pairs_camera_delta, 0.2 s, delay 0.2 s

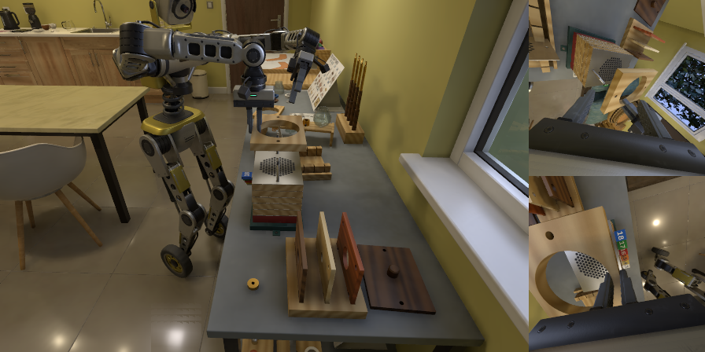R -28 -139 855, 0 83 55, -100 -2 3, 13. L 100 -268 948, -24 95 -20, 12 -17 -98, 75. Base. Camera 653, 0 -84 -55

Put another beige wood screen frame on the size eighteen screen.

R: position x=+2 y=+19 z=+15 rotation rx=-0.4 ry=-0.4 rz=-0.3 grip=-12 | L: position x=+0 y=+0 z=+0 | base forward=+0 left=+0 turn_left=+0.0
